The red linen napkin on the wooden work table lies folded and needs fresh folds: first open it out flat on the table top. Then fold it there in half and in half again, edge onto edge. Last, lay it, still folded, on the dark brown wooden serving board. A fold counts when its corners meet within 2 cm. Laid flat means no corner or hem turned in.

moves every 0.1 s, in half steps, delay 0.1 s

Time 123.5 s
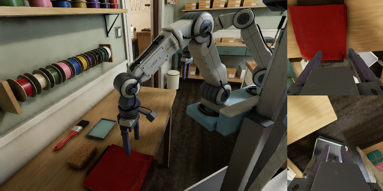C529 R570606500500600499577500563030e628513467 L487612353500600499533501594073e544513386

hold
hold
hold
L465514502501500501472
L429530504501498501460
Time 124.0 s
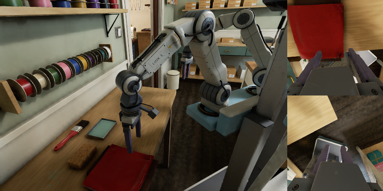C529 R570606500500600499577500563030e628513467 L488611354500600500533500594073e544513386

L403546506501498499460
L397554506500500500467
L405560509
L420564508
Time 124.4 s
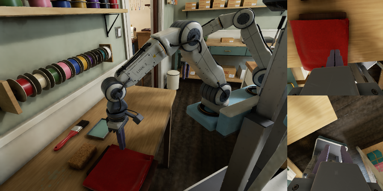C529 R570606500500600499577500563030e628513467 L474618355501600500533499594000e532521383

L446556509
L468546513
L485530519
L493520527
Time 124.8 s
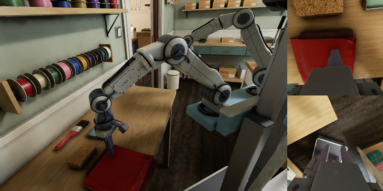C529 R570606500500600499577500563030e628513467 L462628357500600500533500594000e523530382

L495512537
L495506543
L494502544
L495500543
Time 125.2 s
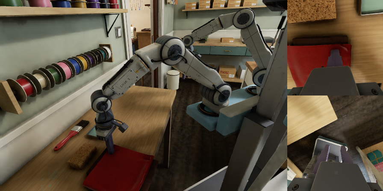C529 R570606500500600499577500563030e628513467 L461631363500600500533500594000e521531385

L495500543
L496502541
L496504538
L498504534
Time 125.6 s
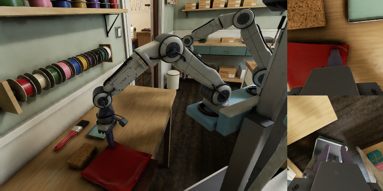C529 R570606500500600499577500563030e628513467 L460631371500600500533500594000e521529389

L496494527
L500478517501500499515
L513458496
L531444474500500500520
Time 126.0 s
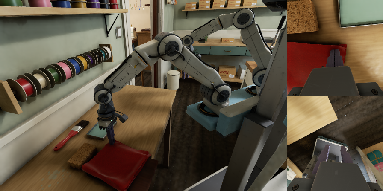C529 R570606500500600499577500563030e628513467 L460629375500600500533500594015e522528391

L552446452
L570454442500500500519
L585466432
L592474431500500500519
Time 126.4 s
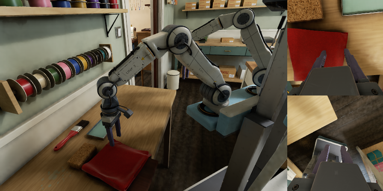C529 R570606500500600499577500563030e628513467 L469620367499600500533500594053e532520388

L594480429
L587482436
L566486452
L539492471
